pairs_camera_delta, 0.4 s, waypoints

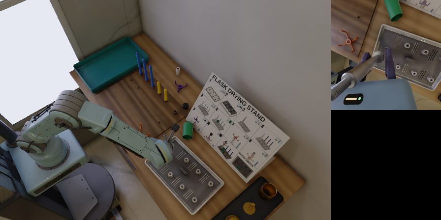R 19 147 1078, 21 -3 98, 95 24 -20, 36. Base. Camera 1145, -5 -54 -84

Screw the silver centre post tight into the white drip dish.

position x=-3 y=+6 z=+11 | base forward=+0 left=+0 turn_left=+0.0
